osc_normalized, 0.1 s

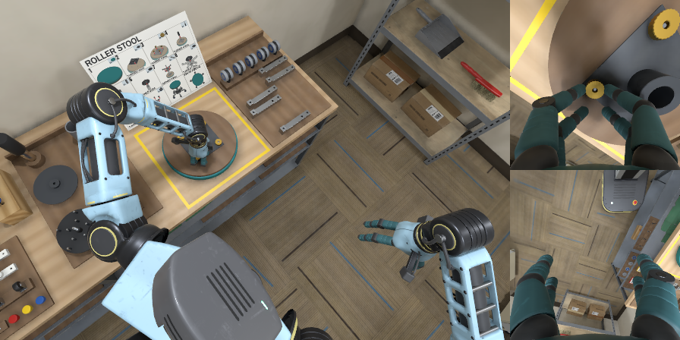R 377 -304 1188, 0 0 -100, 0 100 0, 112, tips 19 -66 131, 19 66 131, -19 66 131, -19 -66 131. L 428 309 848, 0 0 -100, 91 41 0, 22, tips 19 19 132, 19 -20 131, -19 -17 131, -19 18 131. Base. Camera 118 -10 1861, 34 11 -93, 51 -86 9

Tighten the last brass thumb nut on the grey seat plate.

[0.000, 0.000, 0.000, 0.000, 0.000, 0.000, -1.00, 0.000, 0.000, 0.000, 0.000, 0.000, 0.000, 0.000, 0.000, 0.000, 0.000, 0.000, 0.000, -0.026, -0.002, 0.000, 0.001, 0.010, -0.356, 0.89, 0.000, -0.022, -0.011, 0.000, 0.038, -0.018, 0.000, 0.038, -0.012, 0.000, -0.036, -0.013, 0.000, 0.000, 0.000]
